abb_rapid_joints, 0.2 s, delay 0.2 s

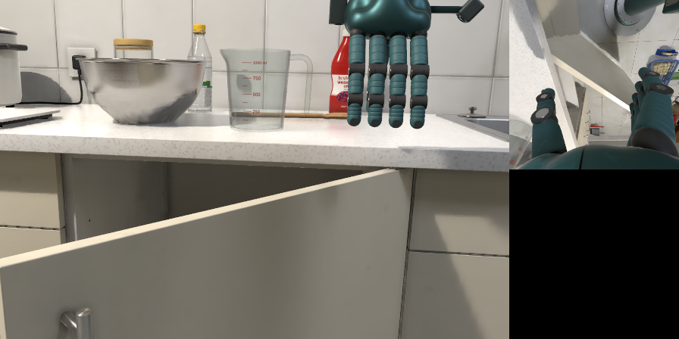R joints 52 10 121 0 49 -141, 277 -330 977, 1 -1 -100, 3 100 -1, 126, tips 0 -76 145, 35 74 147, 12 74 147, -12 74 147, -35 74 147. Camera 360 285 1021, 12 -97 -21, -99 -12 2
MoveAbsJ [52.0,9.8,120.8,0.3,48.5,-140.7], vmax, fine, tool0;
g_MoveTo 126.1;
Set_thumb [0.0,-75.7,144.6];
Set_index [34.5,73.6,146.7];
Set_middle [11.5,73.6,146.7];
Set_ring [-11.5,73.6,146.7];
Set_little [-34.5,73.6,146.7];

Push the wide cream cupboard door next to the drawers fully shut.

MoveAbsJ [40.0,8.6,131.5,3.1,34.9,-123.7], vmax, fine, tool0;
